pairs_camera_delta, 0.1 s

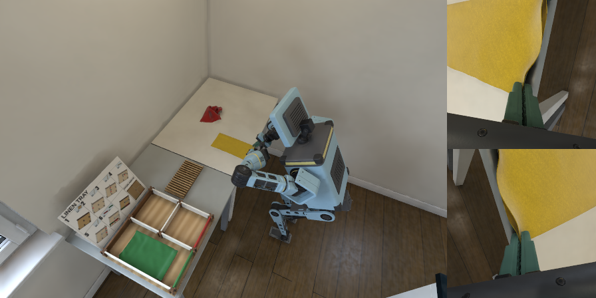R 234 -25 1818, -59 39 70, -71 -67 -23, 2. L 173 66 1741, -41 13 90, 71 67 23, 2. Base. Camera 2191, 4 -64 -77

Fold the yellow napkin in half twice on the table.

R: position x=+2 y=+2 z=+1 rotation rx=+0.0 ry=+0.1 rz=-0.1 grip=-2 | L: position x=+2 y=+2 z=+1 rotation rx=+0.0 ry=+0.0 rz=+0.1 grip=-1
